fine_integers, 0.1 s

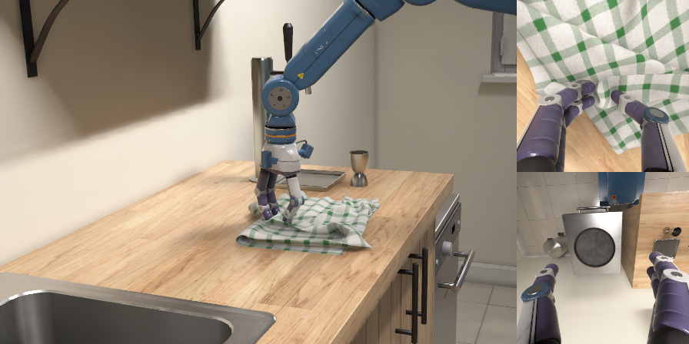R 532 -234 1334, 0 0 -100, 0 100 0, 126, tips 0 -75 146, 12 74 147, -12 74 147. L 595 480 932, 4 -2 -100, -89 45 -5, 22, tips 0 20 145, 12 -19 146, -12 -19 147. Camera 76 1709 1340, 40 -88 -23, -91 -41 -4
53194,-23407,133387,41,-31392,-5,12610,0,-7488,14559,1151,7363,14674,-1151,7363,14674,59503,48036,93211,-16284,26535,-637,2187,0,2005,14550,1151,-1878,14643,-1152,-1906,14690

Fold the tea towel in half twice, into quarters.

53245,-23367,133383,40,-31390,0,12610,0,-7487,14560,1151,7360,14675,-1152,7360,14675,59649,48069,93070,-16226,26590,-723,1252,0,1505,14550,1151,-1466,14642,-1152,-1306,14690
